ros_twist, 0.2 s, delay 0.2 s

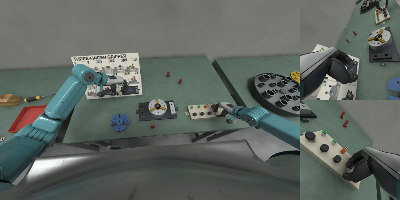R 339 -471 40, 0 0 -100, 100 0 0, 22, tips 15 28 125, 24 65 125, 6 65 125. L 466 139 174, 0 0 -100, -65 76 0, 30, tips 15 -24 124, 24 -69 126, 6 -69 126. Base. Camera 96 -5 651, 53 -4 -85, -8 -100 0

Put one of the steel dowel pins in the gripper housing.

right_twist: {linear: {x: 0.000, y: 0.000, z: 0.000}, angular: {x: 0.00, y: 0.00, z: 0.00}}
right_gripper: {position: 0.009}
right_thumb: {thumb_x: 0.000, thumb_y: 0.013, thumb_z: 0.000}
right_index: {index_x: 0.000, index_y: -0.019, index_z: -0.002}
right_middle: {middle_x: 0.000, middle_y: -0.012, middle_z: 0.000}
left_twist: {linear: {x: 0.000, y: 0.000, z: 0.000}, angular: {x: 0.00, y: 0.00, z: 0.00}}
left_gripper: {position: 0.030}
left_thumb: {thumb_x: 0.000, thumb_y: 0.000, thumb_z: 0.000}
left_index: {index_x: 0.000, index_y: 0.000, index_z: 0.000}
left_middle: {middle_x: 0.000, middle_y: 0.000, middle_z: 0.000}
cmd_vel: {linear: {x: 0.000, y: 0.000}, angular: {z: 0.00}}
